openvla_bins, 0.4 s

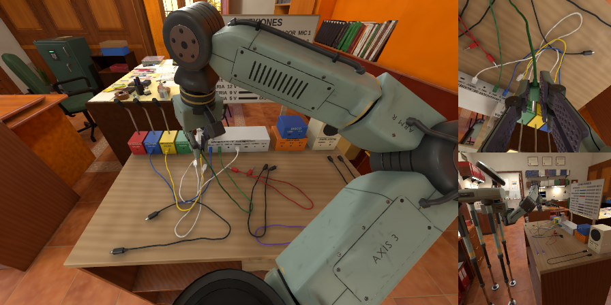R -76 -15 425, -12 60 79, -84 36 -41, 14. Base. Head 0 41. Camera 504, 0 -75 -66

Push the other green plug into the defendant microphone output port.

93 123 145 127 149 147 20 128 128 128 128 128
